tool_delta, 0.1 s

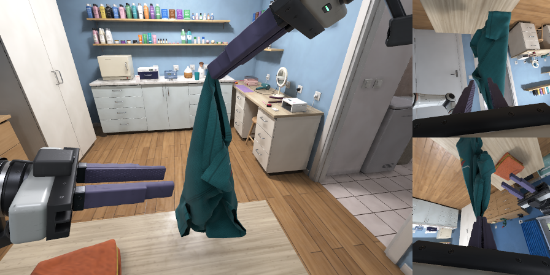R 20 41 324, -66 60 46, -66 -17 -73, 2. L -75 207 249, 84 31 44, -46 0 89, 36. Base. Head -8 27. Camera 1399, 0 45 89, 100 0 0

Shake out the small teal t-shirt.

R500500500500500500499 L498505508510498502500 B500500500
